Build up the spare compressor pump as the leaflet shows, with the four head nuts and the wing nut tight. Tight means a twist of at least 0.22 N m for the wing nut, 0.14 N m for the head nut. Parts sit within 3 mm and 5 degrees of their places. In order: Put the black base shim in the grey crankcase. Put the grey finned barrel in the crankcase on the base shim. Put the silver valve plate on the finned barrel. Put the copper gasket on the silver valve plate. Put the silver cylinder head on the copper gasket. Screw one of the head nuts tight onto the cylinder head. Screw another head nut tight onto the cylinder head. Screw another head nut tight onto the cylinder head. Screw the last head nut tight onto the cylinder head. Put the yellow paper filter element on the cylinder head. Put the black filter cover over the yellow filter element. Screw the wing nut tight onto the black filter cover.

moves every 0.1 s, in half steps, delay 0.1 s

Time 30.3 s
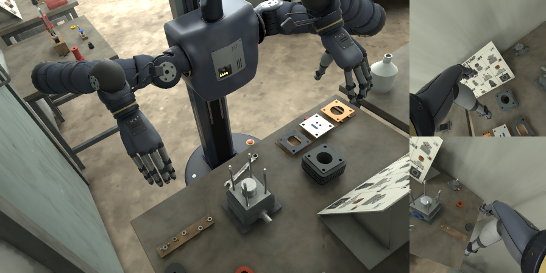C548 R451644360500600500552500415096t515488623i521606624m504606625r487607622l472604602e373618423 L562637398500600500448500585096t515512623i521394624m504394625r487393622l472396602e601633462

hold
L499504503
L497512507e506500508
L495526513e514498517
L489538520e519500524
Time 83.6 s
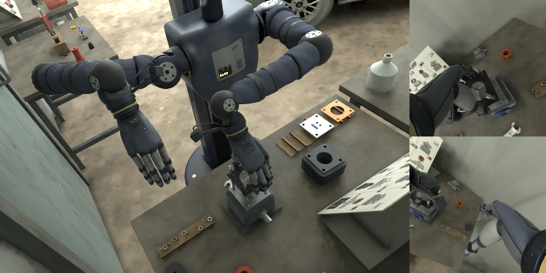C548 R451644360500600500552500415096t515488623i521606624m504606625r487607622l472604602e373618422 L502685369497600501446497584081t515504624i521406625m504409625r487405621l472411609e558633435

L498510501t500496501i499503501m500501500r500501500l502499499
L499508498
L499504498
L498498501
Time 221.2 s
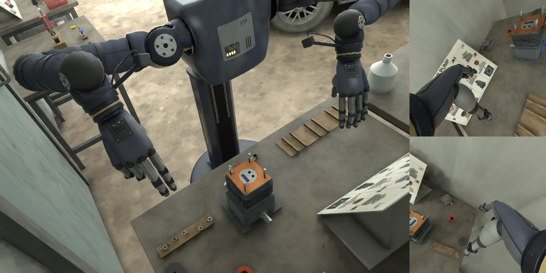C548 R458624338513599504549497413096t515488623i523606624m506606625r490540567l479539560e380602404 L571664407500600500506500600096t515514622i521391623m504391624r487391621l472393600e629620489

R524566447507498485500
R540572448508496487500e527566452
R556574451506494491500
R573574454504490495500e555574435
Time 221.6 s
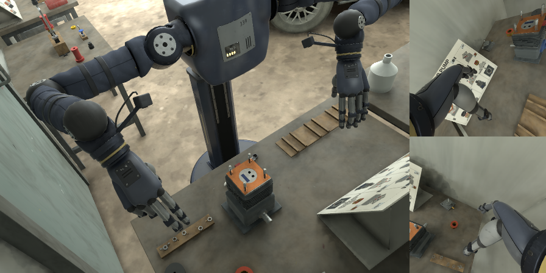C548 R463638326524597511551497414096t515488623i523606624m506606625r490540567l479539560e384617394 L571664407500600500506500600096t515514622i521391623m504391624r487391621l472393600e629620489

R585574461502488499500e552526445
R595564466498484501500e559510442
R601558474496482505500e567512442
R600552479494482509500e572510445
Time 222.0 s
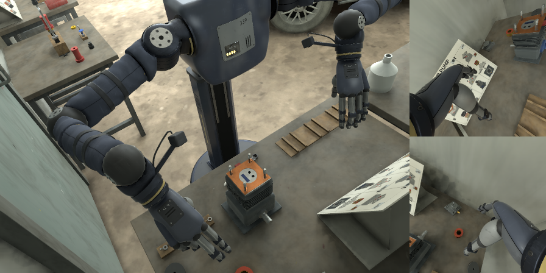C548 R481653317524596515559498419096t515488623i523606624m506606625r490540567l479539560e396628381 L571664406500600500506500600096t515514622i521391623m504391624r487391621l472393600e629620489

R597542482491482511500e572500450
R589534487487482514500e570490457
R580526489485484513500e565488464
R569518491485486513500e558482472
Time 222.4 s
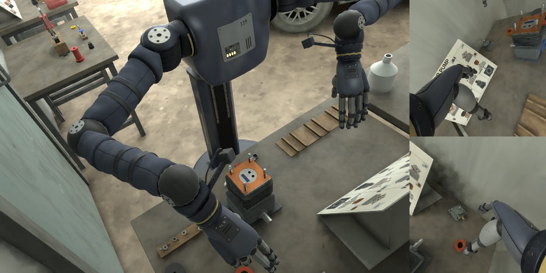C548 R502664313513598513570500428096t515488623i523606624m506606625r490540567l479539560e413628369 L571665406500600500506500600096t515514622i521391623m504391624r487391621l472393600e629620489

R556514493486488512500e552482476
R543506492488490511500e541480482
R533504494490492510500
R524500496492494506500e523488491
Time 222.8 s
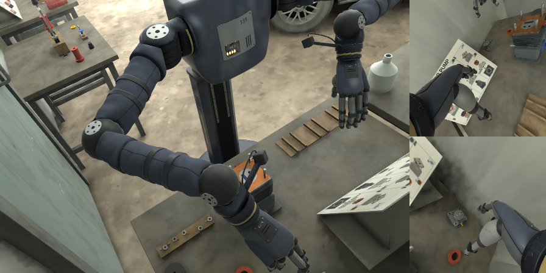C548 R514667311503600504576500436096t515488623i523606624m506606625r490540567l479539560e424624364 L571665407500600500506500600096t515514622i521391623m504391624r487391621l472393600e629620489

R513498498495496503500
hold
hold
hold
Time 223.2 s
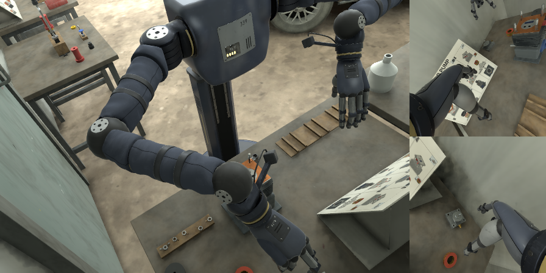C548 R517667310500600500578500438096t515488623i523606624m506606625r490540567l479539560e428623363 L571664407500600500506500600096t515514622i521391623m504391624r487391621l472393600e629620489

hold
R504506499t500505501i500492501m500495500
R510514498t500512501i500486501m500488500
R518526495t500508501i501493500m500488500
R526536492t500506500i501496500m500495500
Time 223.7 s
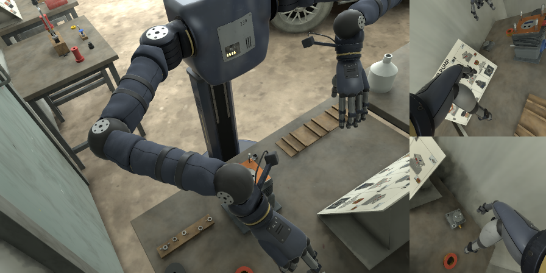C548 R518668310500600500578500438089t515494624i523597626m506600625r490540567l479539560e429623362 L571664407500600500506500600096t515514622i521391623m504391624r487391621l472393600e629620489

R532544490t500502500i500499500
R535546488t500510501i499494501m500497500r500500498l500501499
R537550487t500502500i500499500m500497500r500500499l500501500
R538550488t500509500i500496500m500495500r500500499l500500499
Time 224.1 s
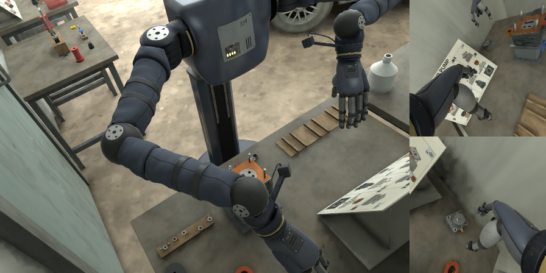C548 R525677308500600500578500438077t515501625i523592626m506594625r490540566l479539560e436627361 L571665406500600500506500600096t515514622i521391623m504391624r487391621l472393600e629620489

R539552490t500498500i500502500m501500500r500500501l500500501
R538550491t500497500e545518498
R533544492i500502500
R529536492
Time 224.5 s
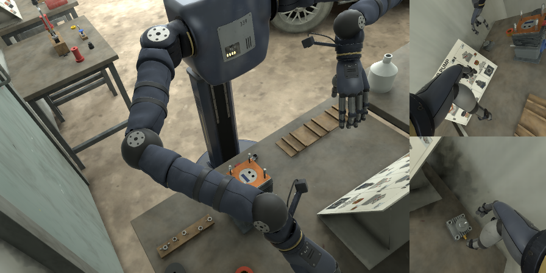C548 R533689305499600501578501438073t515503625i523592626m507592625r490540566l479539560e446632360 L571664406500600500506500600096t515514622i521391623m504391624r487391621l472393600e629620489

R520528494
R512518496
R505508497
hold
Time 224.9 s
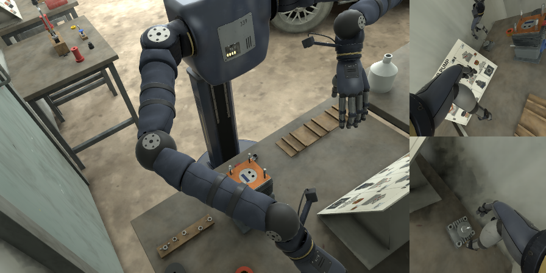C548 R538695304500600500578500438075t515502625i523592626m507592625r490540567l479539560e452635361 L571665406500600500506500600096t515514622i521391623m504391624r487391621l472393600e629620489

hold
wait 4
R500504500500502500500
R501512497500506500500
R501520497500508500500
